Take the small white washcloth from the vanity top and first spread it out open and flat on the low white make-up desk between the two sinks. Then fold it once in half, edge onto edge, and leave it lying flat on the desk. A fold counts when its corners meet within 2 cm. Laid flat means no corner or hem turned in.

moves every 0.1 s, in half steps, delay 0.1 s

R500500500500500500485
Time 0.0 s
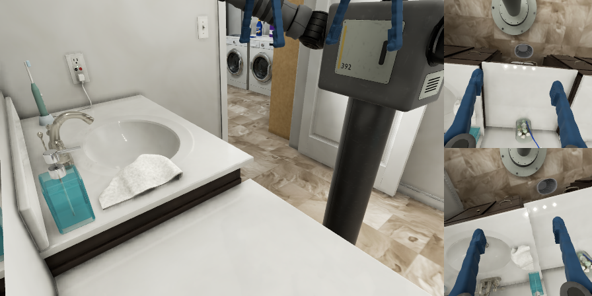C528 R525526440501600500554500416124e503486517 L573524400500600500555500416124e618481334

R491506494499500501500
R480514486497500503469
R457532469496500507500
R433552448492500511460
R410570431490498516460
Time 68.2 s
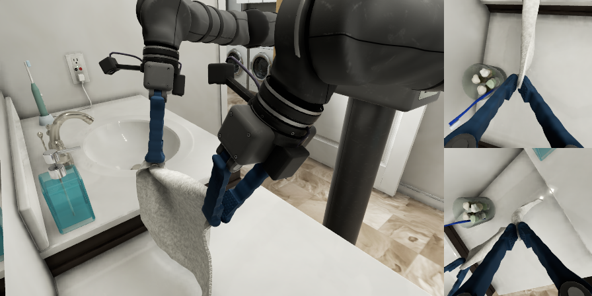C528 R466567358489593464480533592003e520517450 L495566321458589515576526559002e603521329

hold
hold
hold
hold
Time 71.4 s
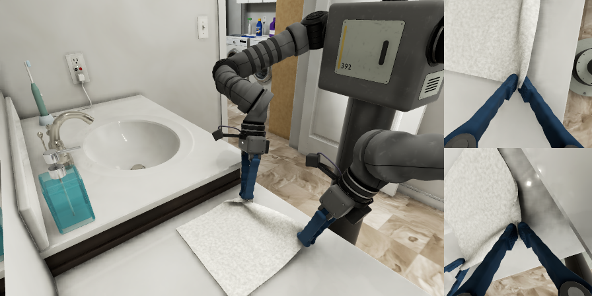C528 R516620396490594467480531593003e502558499 L545620358463592515578522559002e647545320

R520508517 L521508515
hold
R506502503
hold
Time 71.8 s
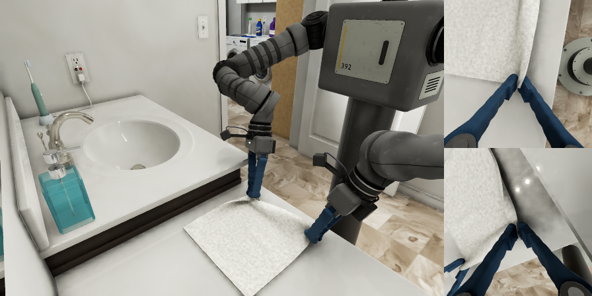C528 R519621399490594467481531593003e502558500 L549621361463592516578521559002e648546320

hold
hold
R500500500500500500523 L500500500499500499528
hold
hold
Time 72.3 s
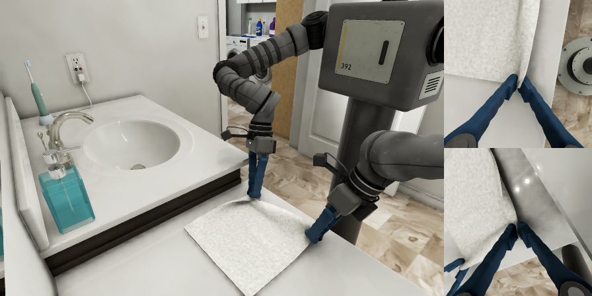C528 R519621399490594467481530593003e502559500 L549621361464592515578521559002e648546320

hold
hold
hold
hold
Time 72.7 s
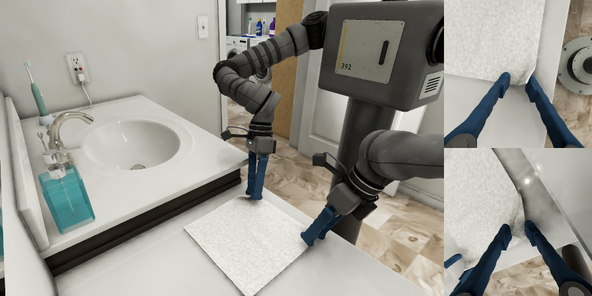C528 R519621399490594467481531593026e502559500 L549621361464592515578521559030e648546320

R501498504503500500500 L504498501
R501494510506500500500 L511494500
R504486521513502496500 L524488501
R507476532518504493500 L538480501
R507460535524518487500 L541466498503500497500
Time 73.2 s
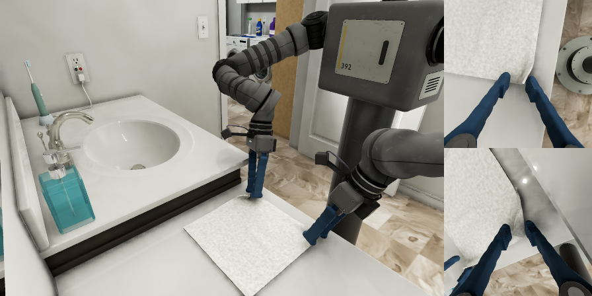C528 R520620401491596472482526595026e502556500 L551620361464592515578521559030e651544320

R503440528525536483500 L535450495508500491500
R497428514524558481500 L518432490513500484500
R493426501522578480500 L497416489518500476500
R493436496518592481500 L486416489518500476500
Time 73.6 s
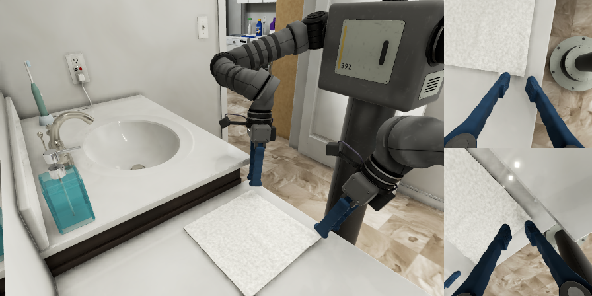C528 R520610404495599485507515599026e500549494 L555611360469593519579513560030e653540319

R494452494517598483500 L483428492517500477500
R496464496514600486500e505478460 L487450496513500484500
R496474499514598489500e507482465 L491472497
R497480497513586493500 L496488499
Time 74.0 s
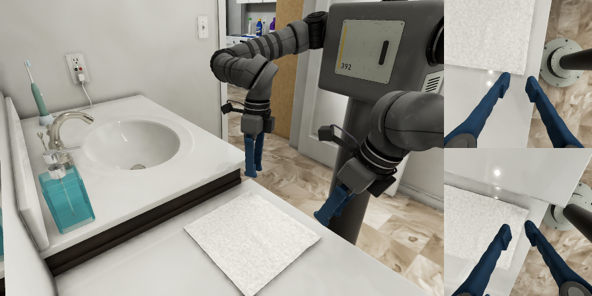C528 R519604404498600495556505583026e501546488 L553602359479594526579501561030e647537318

R496484499510568496500
R499490499506544497500
R499494499504524499500
R500498500
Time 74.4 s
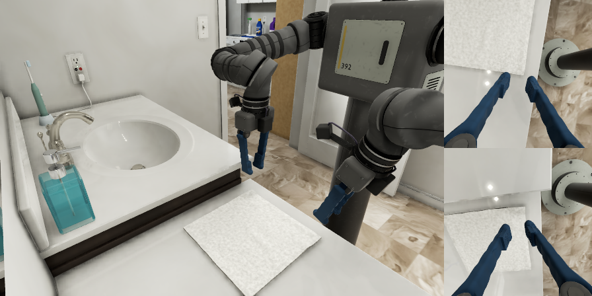C528 R518602403500600500578500562026e502545485 L553601359479594527579500561030e647537318

hold
hold
R500502500 L501502501500500500497
R500512503 L500512503
R503526506 L500526508500500500496
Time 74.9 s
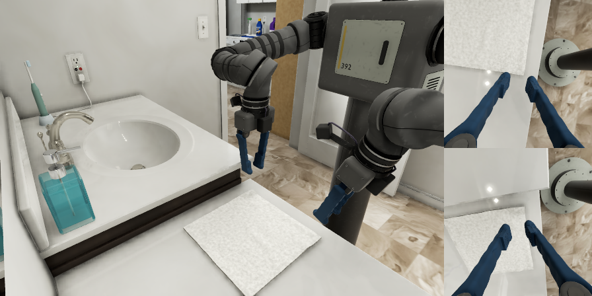C528 R519602403500600500579500561026e502545484 L553602359479594527579500561030e647537318

R503554511e502520516 L499552518
R506576514e502530521 L497572525
R507590515497500500500e504540521 L496586530e483532506
R510592513 L495588528
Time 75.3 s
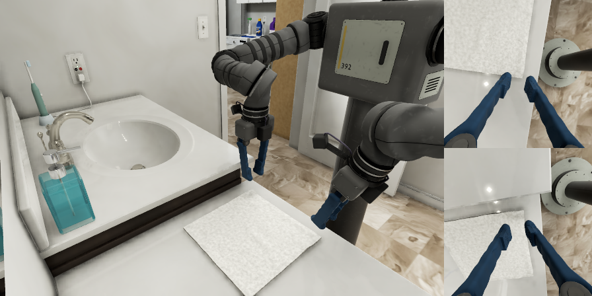C528 R519611405500600501579500561026e502549487 L553611362479594527579500561026e645541319

R511582506 L495580526
R510568499 L493568518
R507550493 L494552514
R506536494e507512493 L494536509500500500500
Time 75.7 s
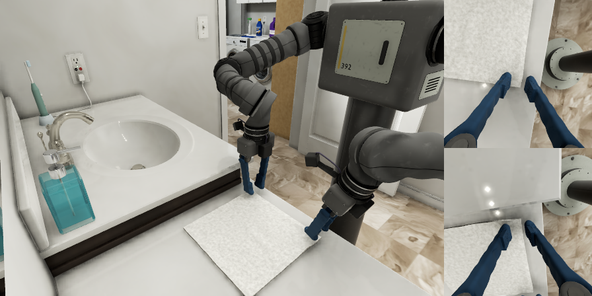C528 R521623406500600500579500561026e504556488 L552622365479594527579500561026e642545320

hold
hold
R500504500
hold
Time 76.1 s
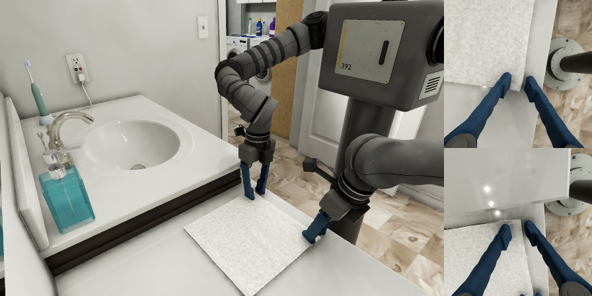C528 R521625405500600499579501561026e504556487 L551624366479594527579500561026e642546320

L501506501
hold
hold
hold
R500504500 L501504501
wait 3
R500506500501500499487 L500504500501500499487
R497504497 L499502499
R493504496501500499474 L494502494501500499474
R490504493 L490502493
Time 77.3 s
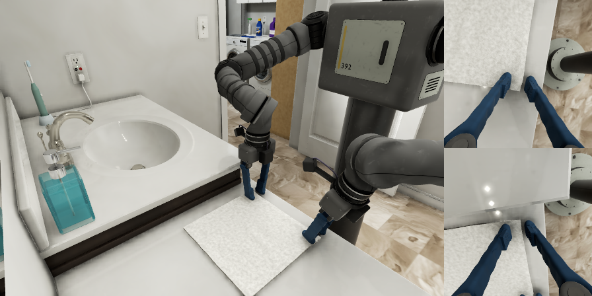C528 R521625405500600499579500561025e504556487 L551624366479594527579500561025e642546320

R490504493 L490502493
hold
R494502497 L496502496
R497504497
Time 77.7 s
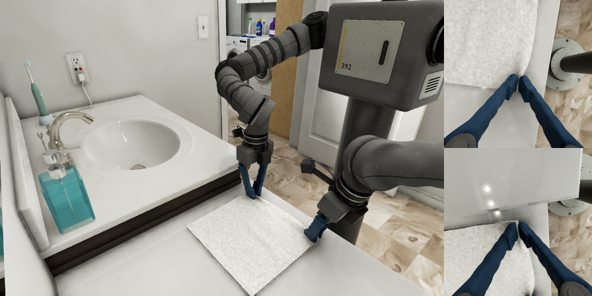C528 R520626404500600500579500561002e505556486 L550624365480594527579500561002e641546320

L499504499
hold
R500504500 L500504500
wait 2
R499494499 L497494500
R497482497 L494482497
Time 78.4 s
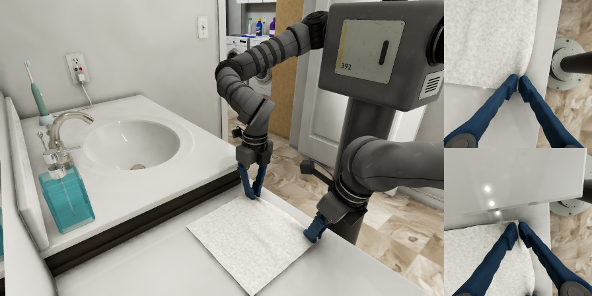C528 R519626404500600500579500561002e505556486 L550624364479594527579500561002e641546320

R489462492 L487462493
R480440486500502500500 L477444486499502501500
R466426475500502503500 L466430475
R452420464 L452422464499502501500
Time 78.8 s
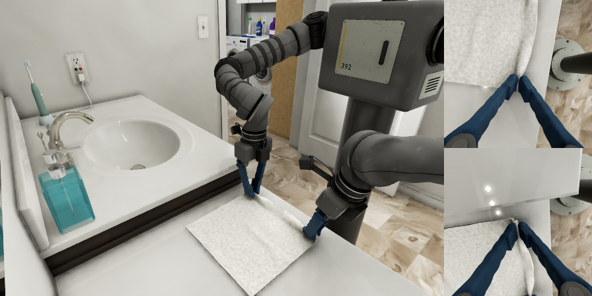C528 R518620403500600500579500561002e503551485 L548619363479594527579500561002e639544320

R440420452499500504500 L439422454499500501500
R429424444 L427426445497500503500
R420444438496500504500 L419444440497500506500
R416466434494500506500 L415466436496500507500
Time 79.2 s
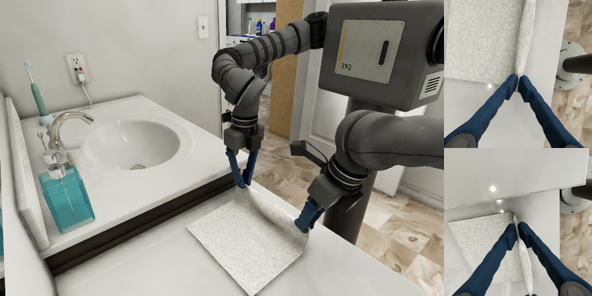C528 R509608396499600499580501561002e504542478 L538607356478594526580502560002e633539320

R412496433493500507500 L413496434496500507500
R412518433494500509500 L412518433493500507500
R417536438494500509500 L420538438
R427548445494500509500 L429548444494498506500
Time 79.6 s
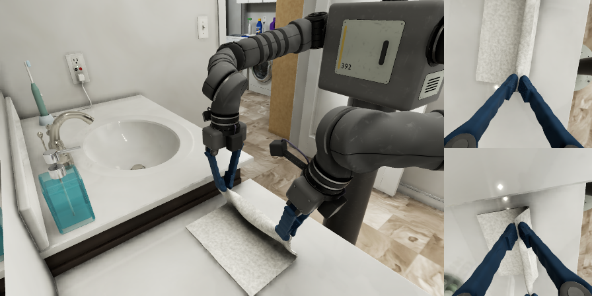C528 R495607386496600497580505560002e508540469 L525606346476594525580505560002e623539322

R440554455 L442554454494498506500
R450558462496500507500 L450558462
R457558466 L459558468494500506500
R462556471497500506500 L463554472
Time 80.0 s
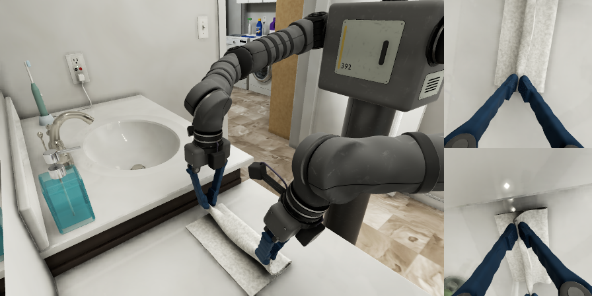C528 R486614379494600495579508560002e514543461 L516614339474594523579508560002e615543326

R469548478 L470546476
R477536483496500504500 L477534483497500503500
R486522492 L486520489
hold
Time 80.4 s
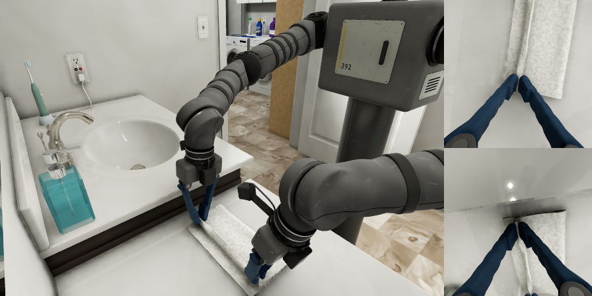C528 R482621375492600494579510560002e518546455 L511621336472594522579510560002e612546328

hold
hold
hold
hold
hold
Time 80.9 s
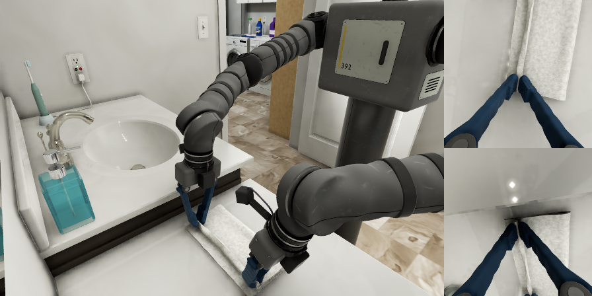C528 R481622375492599493579511560002e518546456 L511621335472594521579511560002e612546328

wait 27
R499500499 L499500499
R496500496500500500512 L497500497501498501512
R493498490 L494500494
R489498489500498500524 L490500490501498501524
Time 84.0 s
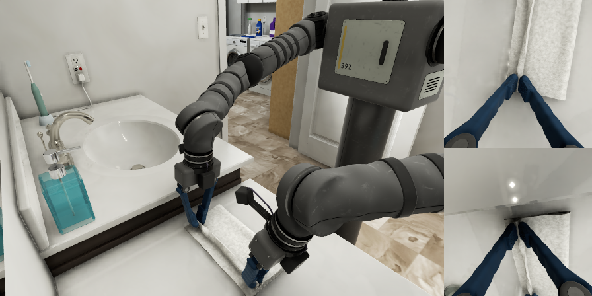C528 R480622374492599493579511560003e519546455 L511621335471593521579511560002e611547328

R486498486 L487500487
R486500486500500500527 L484500487500500500524
R483498486 L484498487
R483494489500500503500 L484494485499500501500
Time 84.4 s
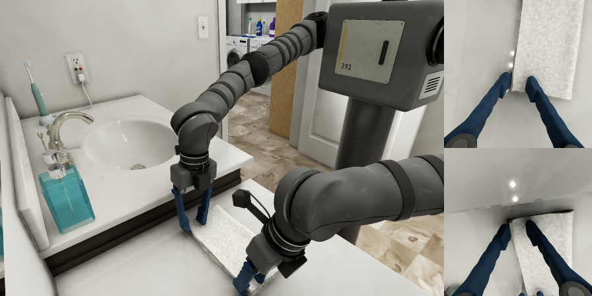C528 R478622372492599493579510560030e524544449 L509621333471593522579510561030e609547329

R480482492497500506500 L489482483496500504500
R480470497494500509513 L493470482494500509513
R486452506494500509500 L503452486493500510500
R496436516494500509512 L513436490494500509512
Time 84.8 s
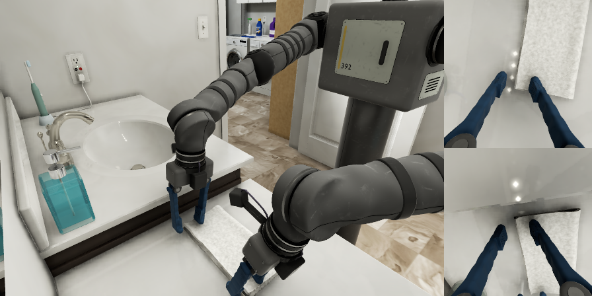C528 R475618372489599491579514560043e523542450 L507618331468593519578514560043e610545328

R510418527 L527418501
R522406535497500503505 L538406510497500503505
R529400542 L545400517
R531402542 L547402518
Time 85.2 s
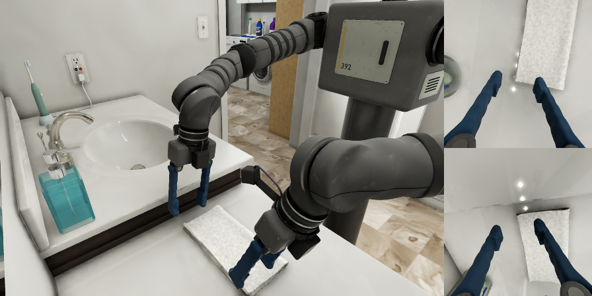C528 R477605376485598489578518560060e511538463 L512605331466592517578518560060e618539324

R527418538 L540418517
R521438530e476474536 L531438514
R513464518 L520462508
hold
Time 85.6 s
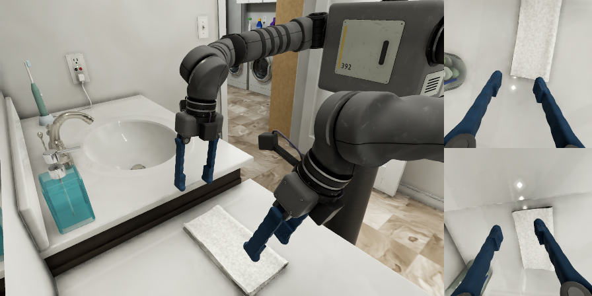C528 R481594381486598489578518560060e506533470 L517594334466592517578518560060e623534321

R503492503
hold
hold
hold
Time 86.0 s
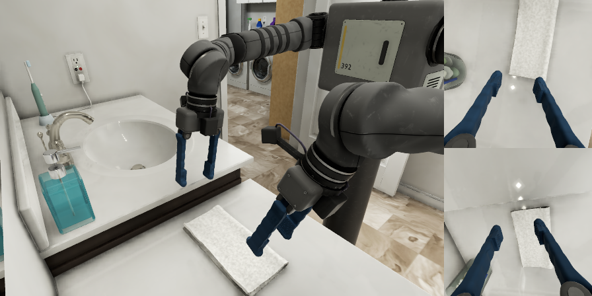C528 R481593381486598490578517560060e506533470 L518593334466592517578518560060e624533321

hold
hold
hold
hold
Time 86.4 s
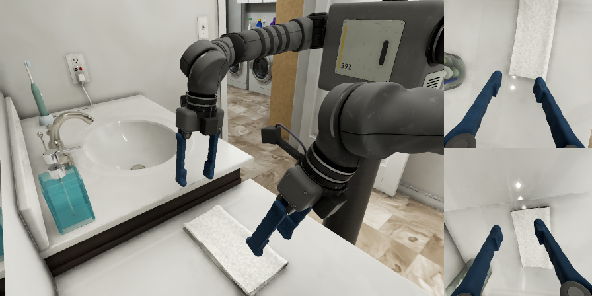C528 R481593381486599490578517560060e506533470 L518593334466592517578517560060e624533321

hold
hold
hold
hold
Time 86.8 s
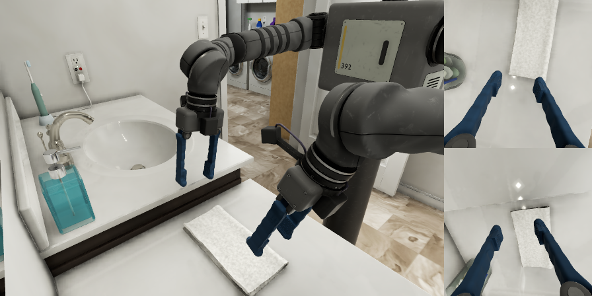C528 R481593381486599490578517560060e506533470 L518593334466592517578517560060e624533321

done
